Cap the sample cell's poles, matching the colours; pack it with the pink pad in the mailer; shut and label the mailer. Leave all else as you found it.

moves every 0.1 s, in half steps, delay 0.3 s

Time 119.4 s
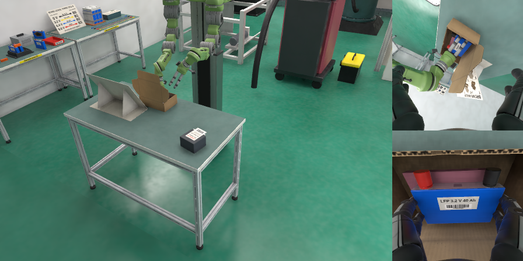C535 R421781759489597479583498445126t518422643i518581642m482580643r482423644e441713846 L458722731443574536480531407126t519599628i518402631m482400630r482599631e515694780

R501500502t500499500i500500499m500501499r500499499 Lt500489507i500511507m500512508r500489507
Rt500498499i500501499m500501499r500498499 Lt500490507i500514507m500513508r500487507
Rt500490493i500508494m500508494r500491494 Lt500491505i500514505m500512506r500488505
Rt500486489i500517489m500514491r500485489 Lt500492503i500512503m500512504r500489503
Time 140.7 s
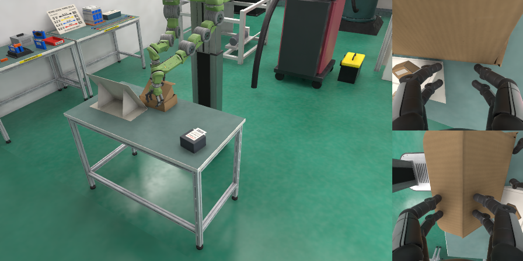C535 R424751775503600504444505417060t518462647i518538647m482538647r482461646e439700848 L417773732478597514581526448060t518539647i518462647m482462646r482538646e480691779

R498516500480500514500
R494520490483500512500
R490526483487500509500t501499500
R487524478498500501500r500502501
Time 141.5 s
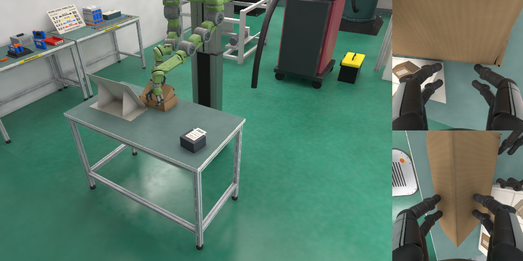C535 R423759773488598482445479419062t519460646i518538647m482538647r482460647e443712858 L417772732478597513581525447060t518539647i518462647m482462646r482538646e480692779

R512526519488500507500i500492499m500493499
R519526530m500493499r500507499
R522520534500500500500r500507499
R522518534507500496500r500506499
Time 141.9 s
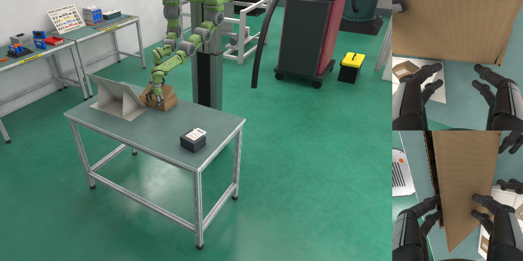C535 R421762771488597481446478419058t519462647i518536646m482536646r482462647e443713857 L417773732478597514581525447060t518539647i518462647m482462646r482538646e481692779

R519522530515500491500t500497500i500503500m500503500r500496500
R514528520517500488500i500507501m500507501r500493501
R509532513517500490500i500507501m500508501
R504520507510500492500i500505501r500497500
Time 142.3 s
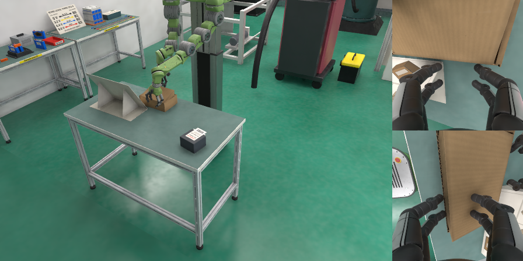C535 R425766777487597479446476419051t519466646i518533646m482532646r482469646e445716865 L417772732478597514581526448060t518539647i518462647m482462646r482538646e481692779

R503508505505500497500
hold
Ri500501500
R500502502t500503500i500498500m500498500r500503500 L501494502t500497500i500503500m500503500r500497500
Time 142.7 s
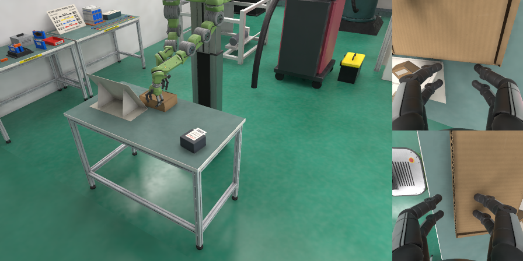C535 R427771779493599489445487418061t519463646i518539647m482539647r482462647e444715862 L417773732478597514581525448060t518539647i518462647m482462646r482538646e481692779

R498498501t500508500i500492500m500492500r500508500 L505476497t500492500i500508500m500508500r500492500
R497490503t500512500i500488500m500488500r500512500 L510452492t500488500i500512500m500512500r500488500
R496482507t500512500i500488500m500488500r500512500 L518436486498496501500t500488500i500512500m500512500r500488500
R494474507t500512500i500488500m500488500r500512500 L530432479497490503500t500497499i500505499m500504499r500496499
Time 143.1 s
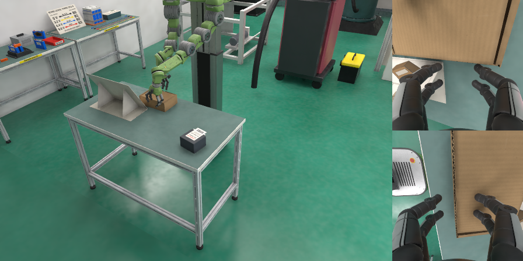C535 R427771780493599490445488418061t519463646i518540647m482540647r482462646e444715862 L417772732478597514581525447060t518538647i518462647m482462646r482538646e480692779

R494470507t500512500i500488500m500488500r500512500 L556450465491472510500t500485495i500521493m500521494r500479494
R494470507t500512500i500488500m500488500r500512500 L583472449485456517500t500497500i500504500m500503500r500497500
R491470504500502500500t500505500i500488500m500487500r500507500 L600492441484448523500t500491498i500512497m500512497r500488497
R484472500500506498500t500504500i500494500m500494500r500505500 L601500437485446527500t500482493i500525489m500524489r500476489
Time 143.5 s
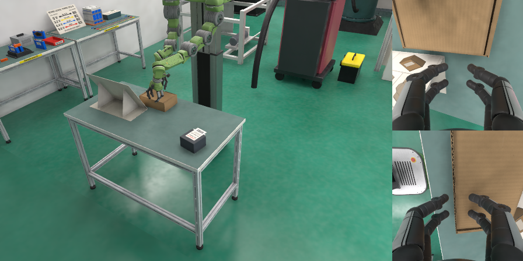C535 R426768780493599490445488417034t519478646i518528647m482527647r482476647e444714862 L420761728477597511583526450035t518526646i518474647m482474646r482526646e485694780

R472474497503512497500i500494500m500494500r500504500 L600510439486446530500t500503502i500495502m500495502r500505502
R464480497503516497500t500504499i500495498m500495498r500506498 L600516439488448532500i500487505
R458482494503520497500t500511495i500484493m500484493r500516493 L602522439489452534500m500485506r500515506
R455486491503522497500t499500500i500499500m500499500r500501500 L604526440491454535500
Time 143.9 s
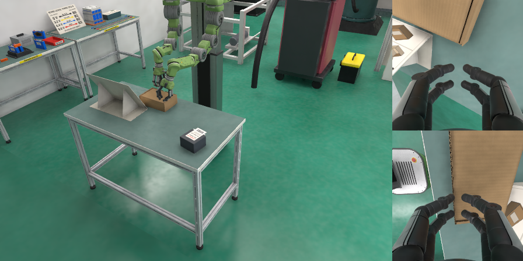C535 R424762781494599490443488419011t519488647i518514647m482514647r482486647e443712861 L438757716462592490591535477005t518513643i518491642m482490642r482510642e502708787

R455488489503522497500r500496502 L602528439493456535500t500501500
R457490489505522497500t500496502 L602528439493458537500
R459490490505520497500 L602526439493462537500
R461492490503518497500 L601524441493466537500
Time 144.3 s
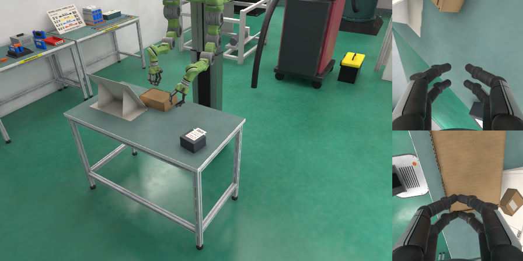C535 R415759779496600494432492427000t519494645i518507644m482507645r482494644e439708856 L459761702448580468583556505026t518522647i518479647m482479646r482521646e517718794

R463492491502516499500 L601522441495468536500
R468494494502514499500 L599522442495472536500
R474494496500510498500 L595520443496476532500
R478496497500506498500 L587518448497480528500
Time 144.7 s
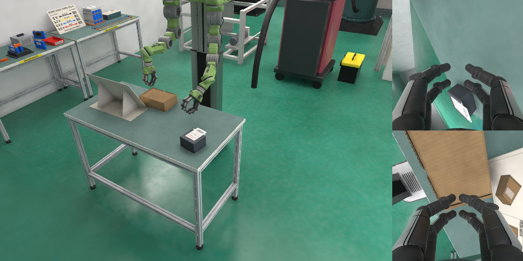C535 R407757776498600497422497438005t519490647i518511646m482510646r482490646e434704850 L480766688440563450561576523027t518522647i518478647m482478647r482522647e527723796

R482494498500504500500 L570512458499486520500
R486494499500504500500 L551506471499490514500
L526500486
L509498498
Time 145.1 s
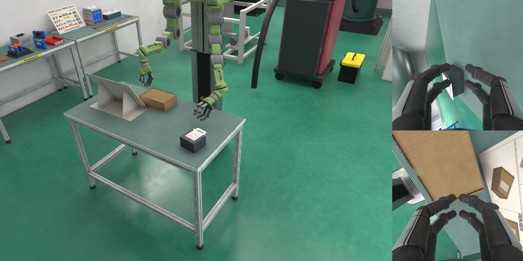C535 R401756774499600499417499444005t519490647i518511646m482510647r482489646e430701846 L500770676437547438537588530027t518522647i518478647m482478647r482522647e534723789

hold
R499498504
hold
hold
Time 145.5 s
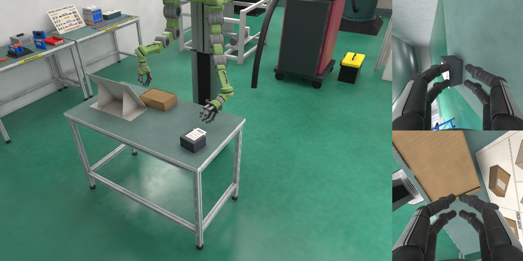C535 R399755774499600499416499445005t519490647i518511646m482510647r482489646e429700845 L507771671437543435530591531027t518522647i518478647m482478647r482522647e538720785

L498498501
L496498501
hold
hold
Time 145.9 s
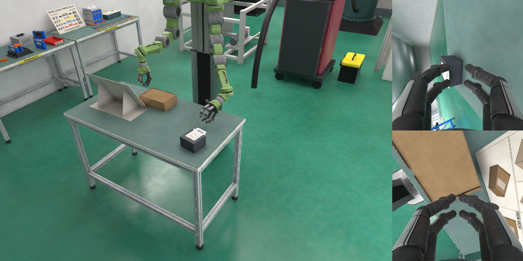C535 R399755774499600499416499445005t519490647i518511646m482510647r482489646e429700845 L507771671437543435530590531027t518522647i518478647m482478647r482522647e537720785

hold
B503502500
B513506502
B525512503
B535517504
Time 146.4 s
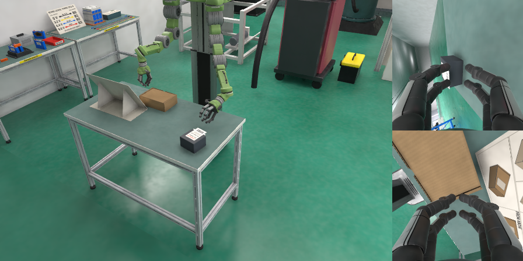C535 R399755774499600499416499445005t519490647i518511646m482510647r482489646e429700845 L506771671437543435530590531027t518522647i518478647m482478647r482522647e537720784

B539519504
B536517504
B526513503
hold
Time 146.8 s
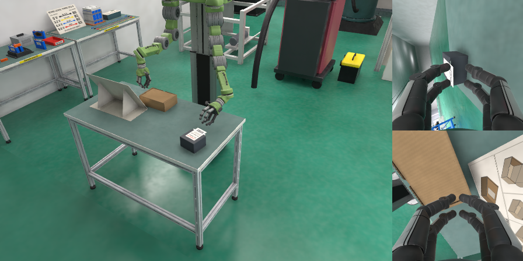C535 R398755762499600499417499445005t519490647i518511646m482510647r482489646e428700835 L506770660437542435530591531027t518522647i518478647m482478647r482522647e537720774

hold
hold
hold
hold
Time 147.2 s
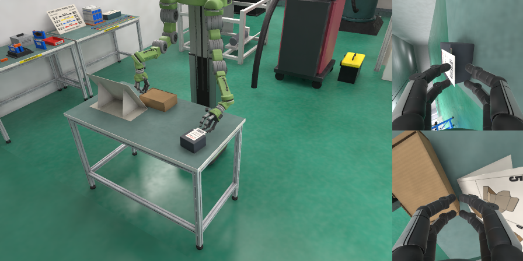C535 R397756748499600500417499444005t519490647i518511646m482510647r482489646e427700822 L506773647438543435529590532027t518522647i518478647m482478647r482522647e536721763

hold
hold
hold
hold
